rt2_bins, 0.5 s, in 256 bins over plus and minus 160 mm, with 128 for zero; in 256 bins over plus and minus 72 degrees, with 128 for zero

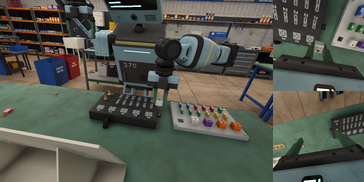R 350 -253 335, 0 0 -100, 0 100 0, 110. L 520 162 112, 0 0 -100, 0 100 0, 27. Base. Camera 969 126 371, -89 -12 -44, -17 98 6

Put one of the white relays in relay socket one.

0 128 128 128 128 128 128 0 133 103 110 128 128 128 255 128 128 128
